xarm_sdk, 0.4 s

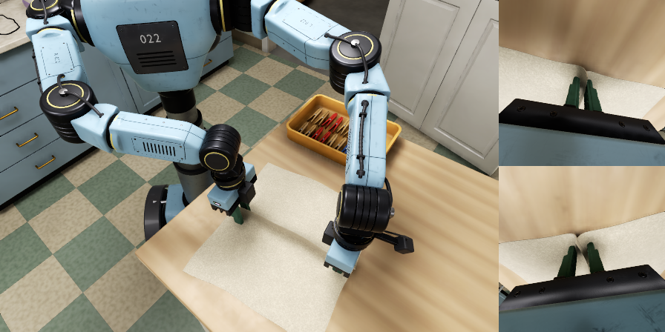R 430 177 875, 8 12 -99, -82 57 0, 21. L 568 371 874, 0 0 -100, 81 -58 0, 10. Camera 831 200 1511, -65 0 -76, 7 100 -5
right.set_servo_cartesian([429.9, 176.9, 874.9, 179.9, 8.3, -124.9])
right.set_gripper_position(165)
left.set_servo_cartesian([567.9, 371.2, 873.9, -179.9, 0.2, 54.6])
left.set_gripper_position(77)

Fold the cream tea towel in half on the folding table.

right.set_servo_cartesian([429.8, 176.1, 871.0, 179.6, 7.9, -125.3])
right.set_gripper_position(49)
left.set_servo_cartesian([567.1, 371.6, 869.8, -179.9, 0.2, 54.6])
left.set_gripper_position(39)
